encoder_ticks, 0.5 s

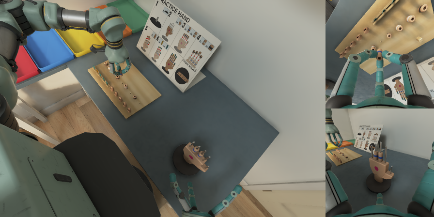R joints -26 42 -11 140 48 -11 108, 357 -145 164, 76 64 0, 56 -66 -50, 142, tips 0 -109 127, 96 55 129, -96 55 129. L joints 70 71 -75 110 -132 107 84, 419 405 112, 0 0 -100, 18 98 0, 11, tips 0 14 146, 13 -7 146, -11 -6 146. Torso joints 361. Base. Camera 199 -54 690, 38 29 -88, 75 -65 11
1749,2523,1925,3645,2597,1918,3280,142,0,-109,127,96,55,129,-96,55,129,2843,2856,1193,3301,549,3263,3007,11,0,14,146,13,-7,146,-11,-6,146,361,0,0,2048

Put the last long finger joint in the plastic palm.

1750,2523,1925,3645,2597,1918,3280,142,0,-109,127,95,55,129,-95,55,129,2953,2767,1207,3393,542,3425,3040,0,0,8,143,3,-1,141,-1,-3,141,361,0,0,2048
